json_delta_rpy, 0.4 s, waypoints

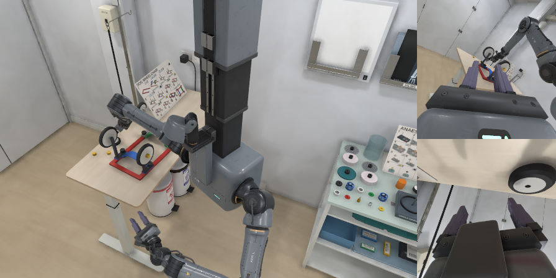R 61 -885 968, -6 -73 -68, 89 27 -37, 94. L 390 -136 1071, -11 -98 14, -86 17 49, 36. Base. Camera 695 669 2228, -51 -55 -66, -73 68 -1

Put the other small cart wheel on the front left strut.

{"right": {"position": {"x": 57.0, "y": 40.9, "z": -31.4}, "rotation": {"roll": -10.3, "pitch": -23.7, "yaw": 9.0}}, "left": {"position": {"x": -0.3, "y": 0.0, "z": -0.5}, "rotation": {"roll": 0.0, "pitch": 0.1, "yaw": 0.0}}}
